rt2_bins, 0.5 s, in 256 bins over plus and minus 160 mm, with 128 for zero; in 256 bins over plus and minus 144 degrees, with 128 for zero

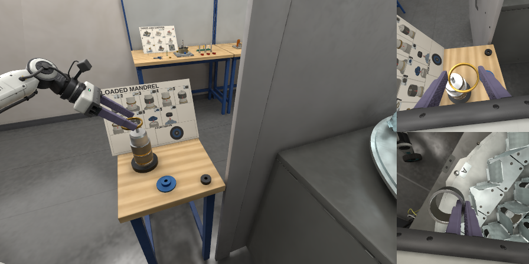R 379 -537 320, 14 -2 -99, 93 -35 13, 7. L 535 474 248, 51 -49 -71, -67 -74 2, 74. Base. Camera 149 37 588, 73 34 -59, 42 -91 0

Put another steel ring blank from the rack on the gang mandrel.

0 191 223 118 132 124 138 255 152 138 90 128 128 131 132 128 128 128
